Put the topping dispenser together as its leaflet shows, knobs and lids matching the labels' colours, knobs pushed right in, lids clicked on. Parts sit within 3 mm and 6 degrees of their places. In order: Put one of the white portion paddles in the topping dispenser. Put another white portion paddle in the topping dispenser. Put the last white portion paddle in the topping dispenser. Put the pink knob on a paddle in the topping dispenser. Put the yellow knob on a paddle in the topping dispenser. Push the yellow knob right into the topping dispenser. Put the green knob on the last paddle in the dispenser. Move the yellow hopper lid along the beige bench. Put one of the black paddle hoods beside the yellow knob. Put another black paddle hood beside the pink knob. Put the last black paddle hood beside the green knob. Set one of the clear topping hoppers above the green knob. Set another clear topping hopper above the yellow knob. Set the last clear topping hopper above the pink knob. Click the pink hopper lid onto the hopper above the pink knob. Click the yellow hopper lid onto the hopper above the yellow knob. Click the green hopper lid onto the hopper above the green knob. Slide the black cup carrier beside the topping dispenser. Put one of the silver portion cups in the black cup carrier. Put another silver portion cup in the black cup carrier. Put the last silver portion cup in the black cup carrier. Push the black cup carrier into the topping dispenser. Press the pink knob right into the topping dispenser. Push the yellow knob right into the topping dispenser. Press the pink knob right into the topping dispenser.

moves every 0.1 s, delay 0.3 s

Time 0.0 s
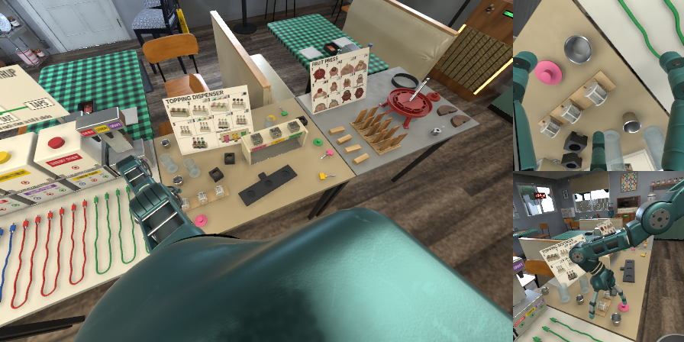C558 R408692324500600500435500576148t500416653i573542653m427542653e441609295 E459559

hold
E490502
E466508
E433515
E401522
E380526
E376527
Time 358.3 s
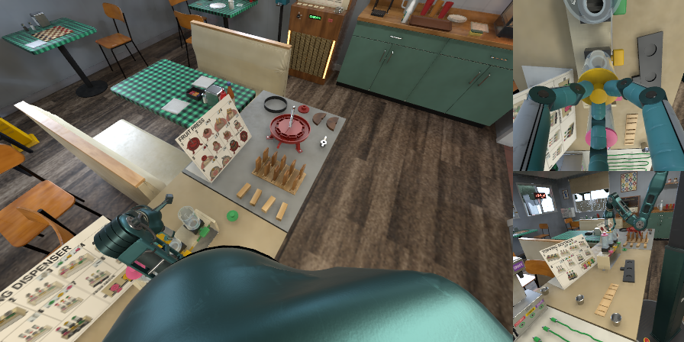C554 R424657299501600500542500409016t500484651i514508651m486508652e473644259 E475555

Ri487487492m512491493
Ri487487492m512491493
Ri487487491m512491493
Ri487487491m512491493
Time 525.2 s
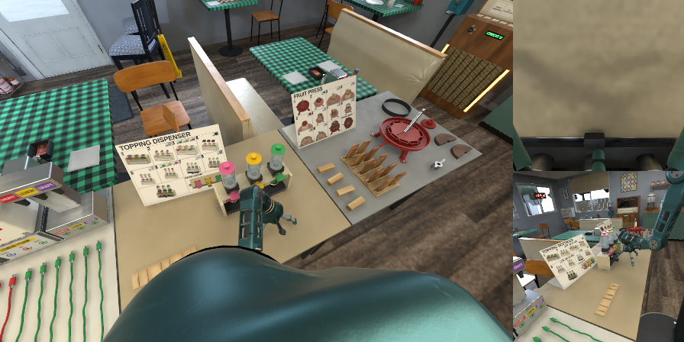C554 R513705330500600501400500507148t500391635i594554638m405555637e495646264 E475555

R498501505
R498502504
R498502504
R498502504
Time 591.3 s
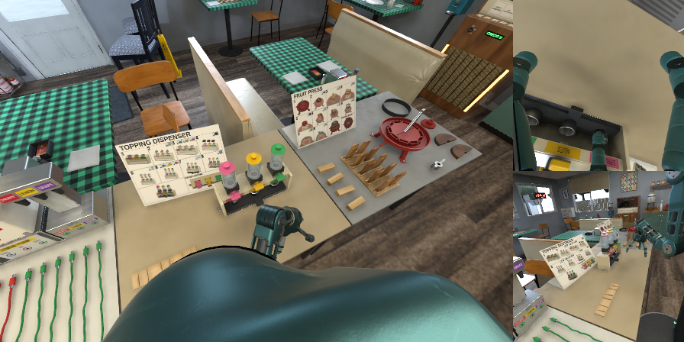C554 R523683316494599513407499464148t500416653i573542652m427542652e493647242 E475555

hold
hold
hold
hold
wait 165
done
